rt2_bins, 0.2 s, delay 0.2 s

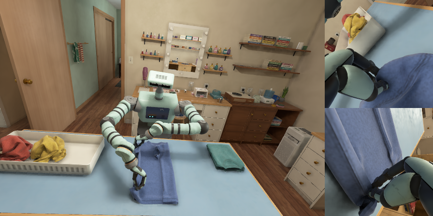R 719 -111 849, 42 -14 -89, 0 99 -16, 0, tips 15 39 103, 18 49 106, 3 38 102. L 424 -129 859, 0 -13 -99, 0 99 -13, 0, tips 14 -39 102, 18 -49 106, 3 -42 103. Base. Camera 1221 -96 1514, -91 11 -41, 7 99 11

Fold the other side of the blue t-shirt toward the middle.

0 128 140 129 119 127 128 255 128 128 128 128 128 128 128 128 128 128 144 129 120 128 128 255 128 127 127 128 128 128 128 128 128 128 128 128
